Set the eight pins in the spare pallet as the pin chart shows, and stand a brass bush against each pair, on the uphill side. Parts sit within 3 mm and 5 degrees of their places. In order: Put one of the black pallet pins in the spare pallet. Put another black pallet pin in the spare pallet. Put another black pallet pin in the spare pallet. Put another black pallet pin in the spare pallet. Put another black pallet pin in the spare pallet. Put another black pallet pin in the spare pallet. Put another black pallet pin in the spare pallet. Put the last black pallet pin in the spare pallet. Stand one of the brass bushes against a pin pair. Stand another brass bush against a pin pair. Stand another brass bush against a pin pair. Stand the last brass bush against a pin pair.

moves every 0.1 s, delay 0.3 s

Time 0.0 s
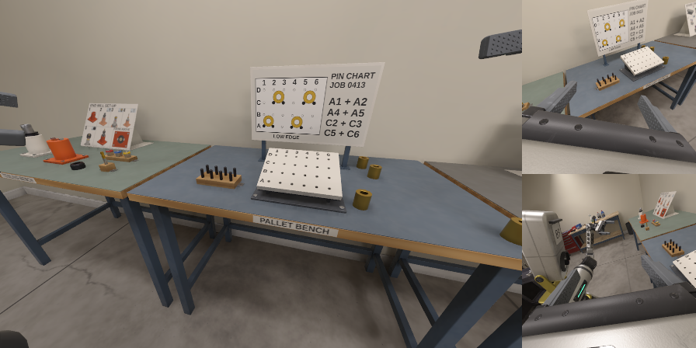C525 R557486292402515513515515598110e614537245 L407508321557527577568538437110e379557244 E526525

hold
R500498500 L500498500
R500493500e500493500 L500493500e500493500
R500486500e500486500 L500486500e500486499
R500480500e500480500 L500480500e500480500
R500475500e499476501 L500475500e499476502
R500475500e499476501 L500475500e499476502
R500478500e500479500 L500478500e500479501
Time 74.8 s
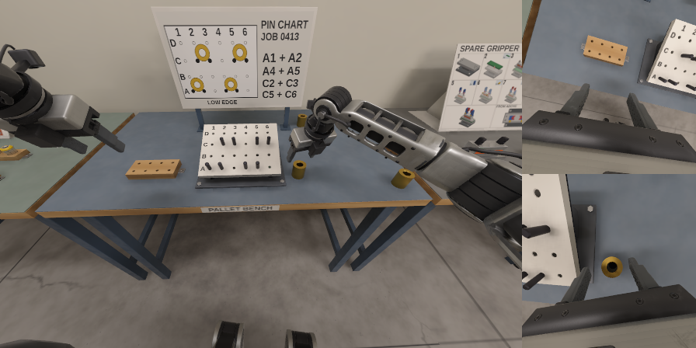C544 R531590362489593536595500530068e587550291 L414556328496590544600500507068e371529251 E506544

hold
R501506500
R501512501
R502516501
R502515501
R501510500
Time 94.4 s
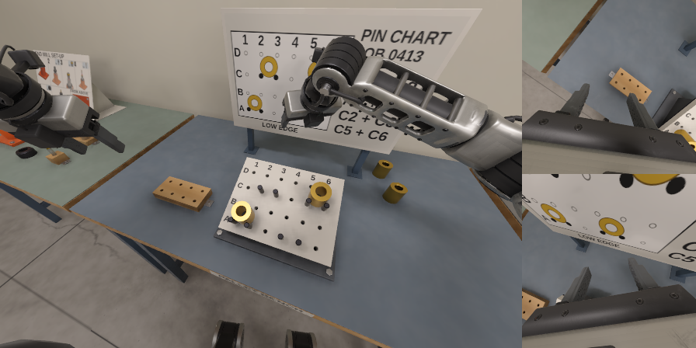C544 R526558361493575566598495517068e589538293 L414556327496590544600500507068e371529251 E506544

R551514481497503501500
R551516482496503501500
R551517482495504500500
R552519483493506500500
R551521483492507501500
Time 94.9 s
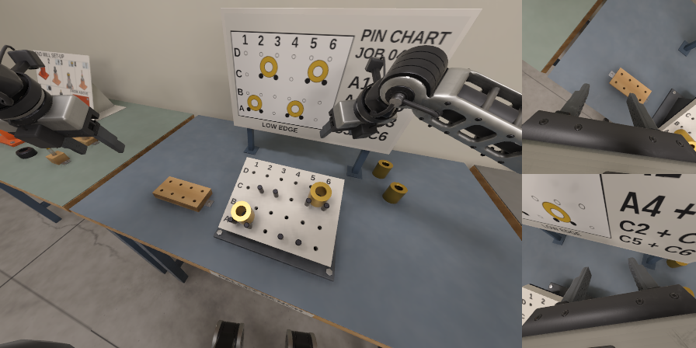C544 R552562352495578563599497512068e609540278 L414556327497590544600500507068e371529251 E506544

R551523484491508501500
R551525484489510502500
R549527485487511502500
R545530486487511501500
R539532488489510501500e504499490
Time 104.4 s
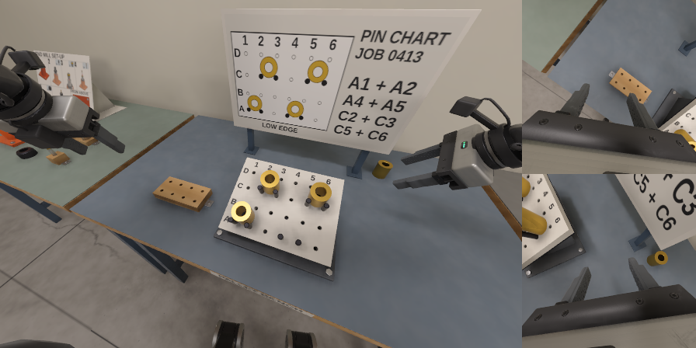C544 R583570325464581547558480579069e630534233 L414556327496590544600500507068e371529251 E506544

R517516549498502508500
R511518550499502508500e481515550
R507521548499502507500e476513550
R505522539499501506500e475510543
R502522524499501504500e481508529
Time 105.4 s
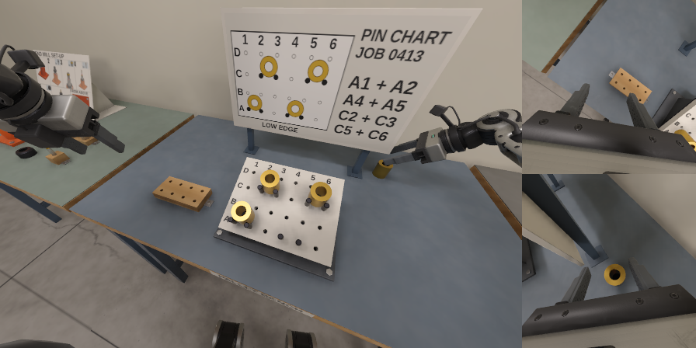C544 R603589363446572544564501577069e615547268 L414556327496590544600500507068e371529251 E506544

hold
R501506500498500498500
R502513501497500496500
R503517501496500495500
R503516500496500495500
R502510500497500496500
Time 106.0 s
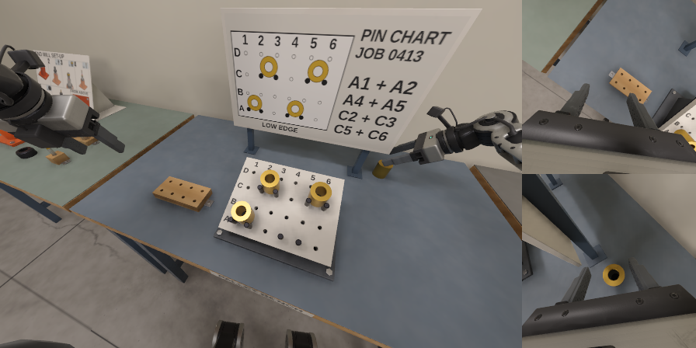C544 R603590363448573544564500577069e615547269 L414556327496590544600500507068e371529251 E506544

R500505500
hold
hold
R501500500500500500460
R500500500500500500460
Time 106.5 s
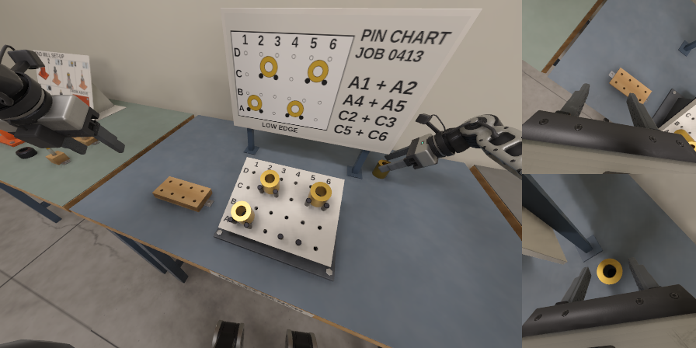C544 R604597363453579539564500577069e612547272 L414556327496590544600500507068e371529251 E506544

R500500500500500500460
R500499500500500500490
R500499500500500500490
R500496500500500500490
R500490499
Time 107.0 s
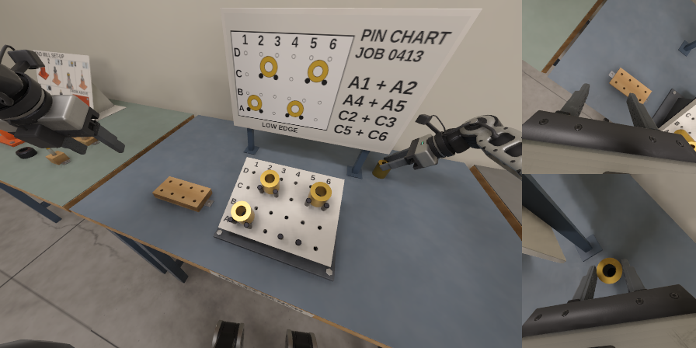C544 R604597363453579539564500577044e612547271 L414556327496590544600500507068e371529251 E506544

R499480494501498500500
R499473485502494499500
R499469470503489497500
R498469458503485496500
R496472451503483496500
R492476450503482496500
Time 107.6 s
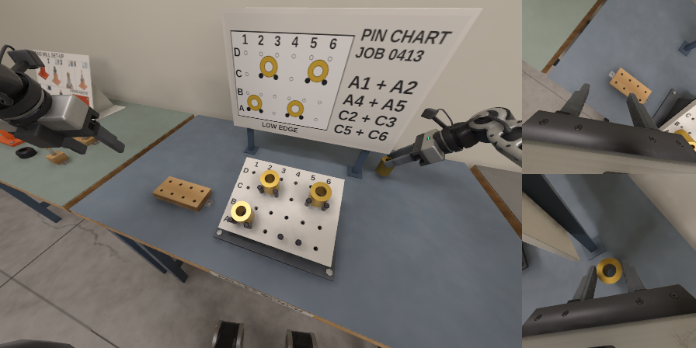C544 R604590360452579538561499579044e615545268 L414556327496590544600500507068e371529251 E506544

R484478451504481496500
R476479453504481496500
R467481457503482495500
R462482461503483495500
R457484465503484496500
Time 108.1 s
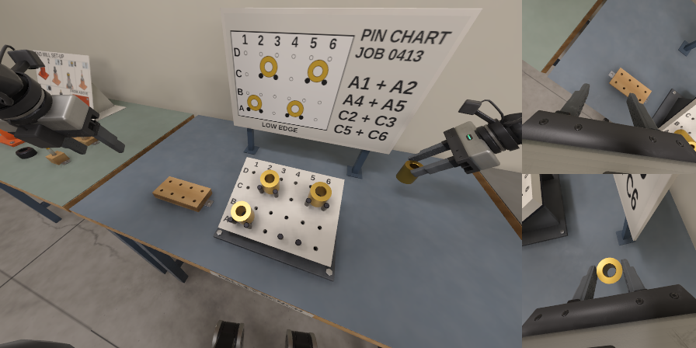C544 R600577336449581528534489593044e626539248 L414556327496590544600500507068e371529251 E506544

R455485468503484497500
R452487471502485497500
R451487473502486497500
R450488475503487497500
R450489477503488497500e496499519
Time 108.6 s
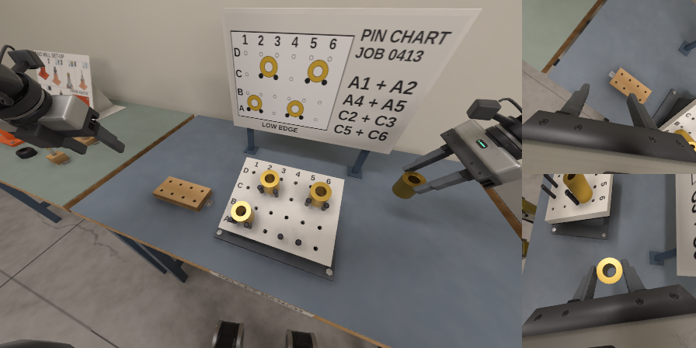C544 R580569315450585517503482598044e629535238 L414556327496590544600500507068e371529251 E506544

R449490478502488498500e493499527
R448490479502488498500
R448492480502488497500
R448493481503489497500
R448496482503489498500
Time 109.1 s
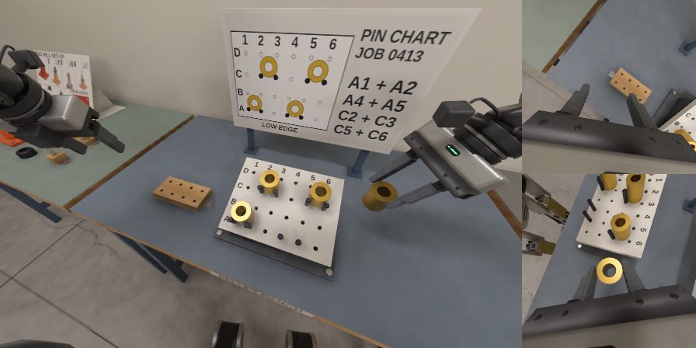C544 R553563302452587509479478595044e627535246 L414556327496590544600500507068e371529251 E506544

R449500483502488498500
R452510487502488497500
R457518492502490497500
R473521499501494499500
R490520504501497500500e493509505
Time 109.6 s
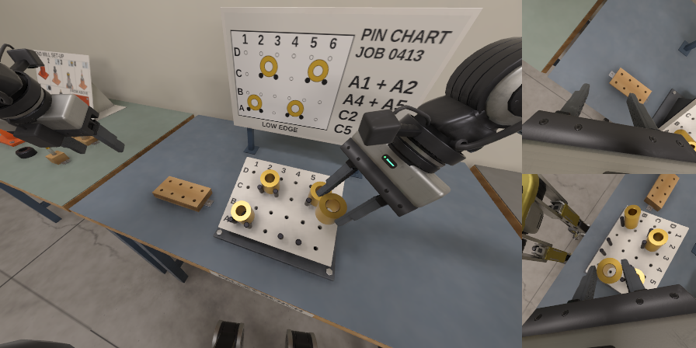C544 R526561292456590503458476588044e615535271 L414556327496590544600500507068e371529251 E506544

R499512504e500504499
Re501500499
hold
R501499501
hold
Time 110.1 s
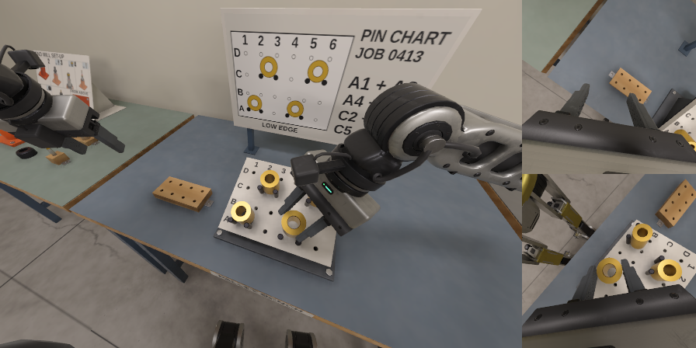C544 R513571291458591500448476582044e605540281 L414556327496590544600500507068e371529251 E506544

hold
hold
R501505502
R502511504
R503515505
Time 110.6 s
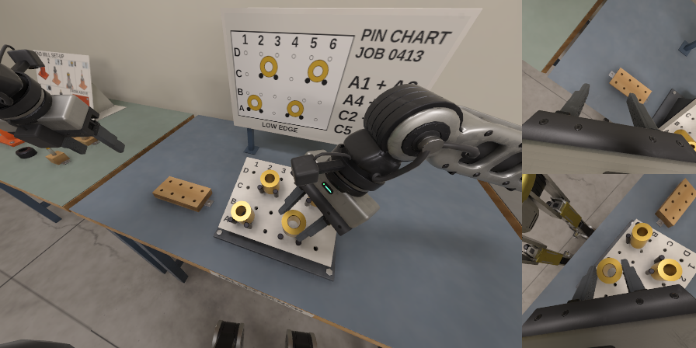C544 R513571291458591500448476582044e606540281 L414556327496590544600500507068e371529251 E506544

R502515505
R502513503
R501510503
R501506502
R500503501
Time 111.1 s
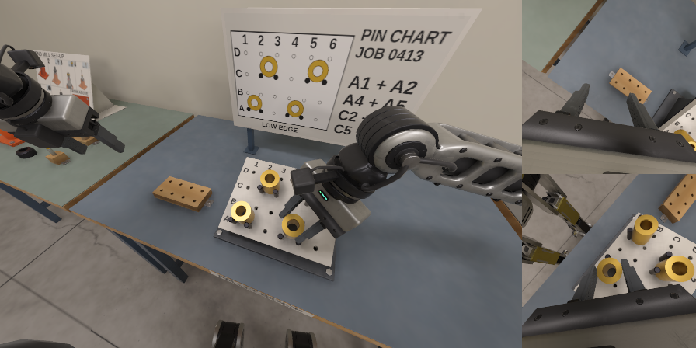C544 R514578293458591500448476582044e606543279 L414556327496590544600500507068e371529251 E506544

hold
hold
R500499500
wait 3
R500500500500500500513
hold
hold
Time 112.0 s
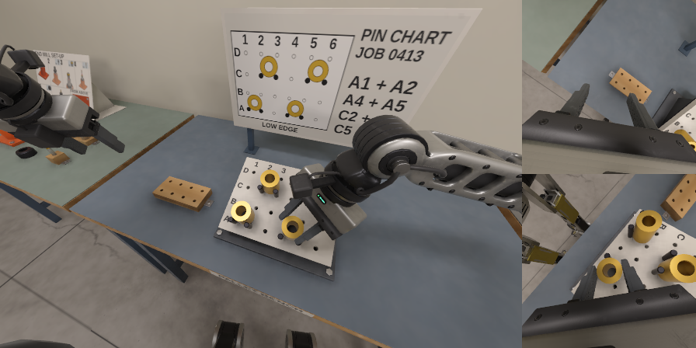C544 R514581294458591500448476582044e607545279 L414556327496590544600500507068e371529251 E506544

R500495498
R500487495
R503475493
R506464493500500500512
R512458494
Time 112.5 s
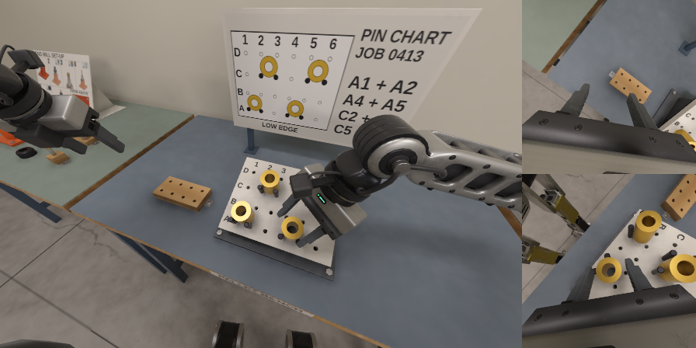C544 R514580294458591500448476582057e607544279 L414556327496590544600500507068e371529251 E506544

R516456495
R518456496
R518459497
R516468498
R512478499
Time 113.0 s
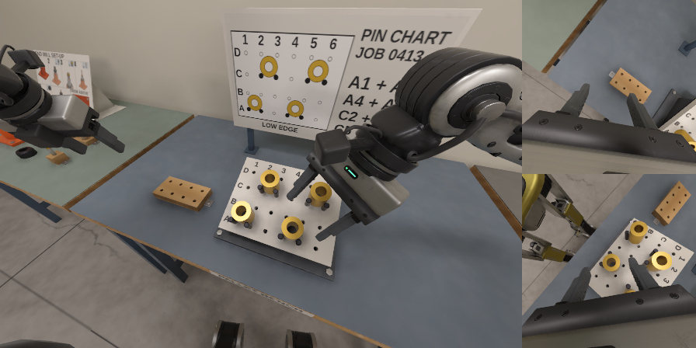C544 R519561291458591501448476582069e609535278 L414556327496590544600500507068e371529251 E506544

R506488500
hold
hold
R500500501
hold
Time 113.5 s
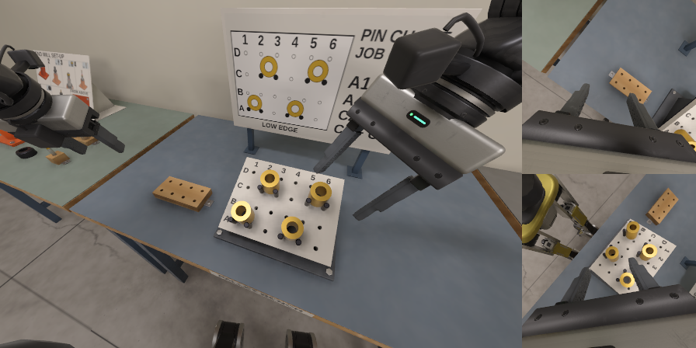C544 R526546290458591500448476582069e612528275 L414556327496590544600500507068e371529251 E506544

hold
hold
hold
hold
hold
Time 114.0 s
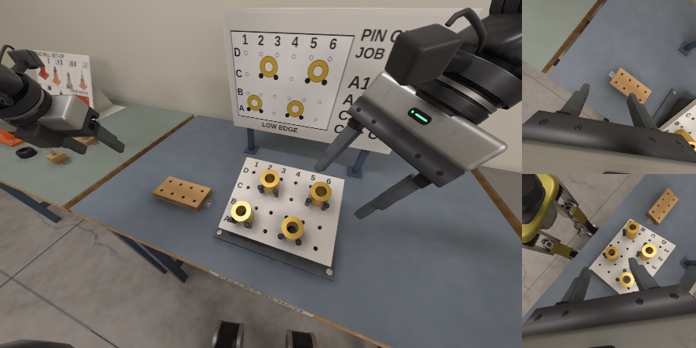C544 R526546290458591500448476582069e612528275 L414556327496590544600500507068e371529251 E506544

hold
hold
hold
hold
hold
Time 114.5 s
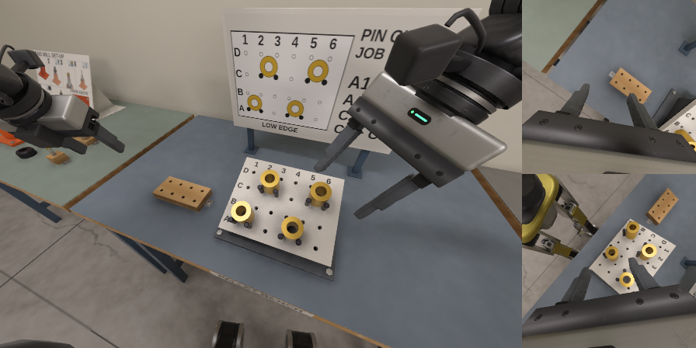C544 R526546290458591500448476582069e612528275 L414556327496590544600500507068e371529251 E506544

done
